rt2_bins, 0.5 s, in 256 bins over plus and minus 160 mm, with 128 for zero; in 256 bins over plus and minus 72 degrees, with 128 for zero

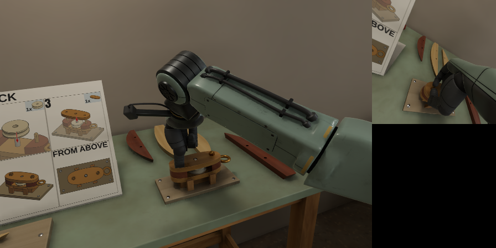R 644 -252 72, 1 0 -100, 40 -92 0, 0, tips 22 42 128, 24 68 131, 8 52 82, -13 50 72. Base. Camera 416 232 378, 36 -86 -36, -93 -36 -6

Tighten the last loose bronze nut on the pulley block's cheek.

0 127 130 128 128 128 63 254 128 130 127 129 126 127 128 129 126 128 129 127 128 128 128
